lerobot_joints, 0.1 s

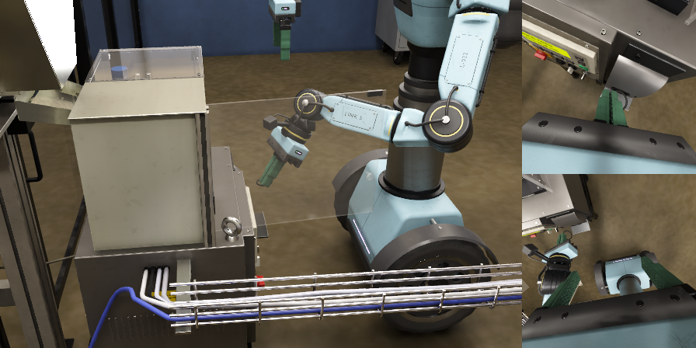R joints 83 1 -76 84 -99 103 -99, 416 68 496, 0 0 -100, 0 -100 0, 110. L joints 16 33 -38 101 11 -73 53, 478 258 235, 53 12 -84, 21 -98 -1, 2. Torso joints 105. Camera 620 1374 878, -10 -87 -49, -99 12 0
{"right_j1.pos": 82.7, "right_j2.pos": 1.0, "right_j3.pos": -76.3, "right_j4.pos": 83.7, "right_j5.pos": -98.9, "right_j6.pos": 102.5, "right_j7.pos": -99.1, "right_grip.pos": 100, "left_j1.pos": 16.3, "left_j2.pos": 33.5, "left_j3.pos": -37.8, "left_j4.pos": 101.3, "left_j5.pos": 10.5, "left_j6.pos": -72.8, "left_j7.pos": 52.9, "left_grip.pos": 2, "t1.pos": 105.0}

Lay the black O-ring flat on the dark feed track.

{"right_j1.pos": 82.7, "right_j2.pos": 1.0, "right_j3.pos": -76.3, "right_j4.pos": 83.7, "right_j5.pos": -98.9, "right_j6.pos": 102.6, "right_j7.pos": -99.2, "right_grip.pos": 100, "left_j1.pos": 20.9, "left_j2.pos": 38.0, "left_j3.pos": -36.0, "left_j4.pos": 105.6, "left_j5.pos": 20.6, "left_j6.pos": -76.6, "left_j7.pos": 45.9, "left_grip.pos": 0, "t1.pos": 104.9}
